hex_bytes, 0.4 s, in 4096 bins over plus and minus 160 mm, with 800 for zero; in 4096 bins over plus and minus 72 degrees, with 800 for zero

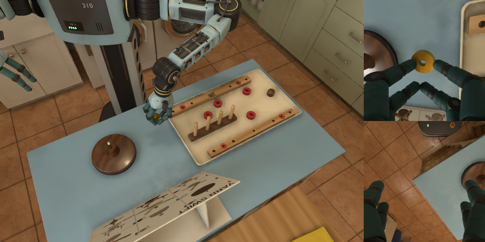R -527 582 526, 0 100 0, 100 0 -6, 112, tips 19 -66 131, 19 66 131, -19 66 131, -19 -66 131. L -87 783 527, -19 97 -16, 92 23 31, 22, tips 19 20 130, 19 -19 131, -19 -14 128, -19 1 127. Base. Camera 1689, 0 83 55, 100 -1 0

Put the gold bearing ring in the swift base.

7FF7FC8018008008000008008008008008008008008008008008008007465717EB8057F17DCEE6800800800800800800800800800800800800800800800
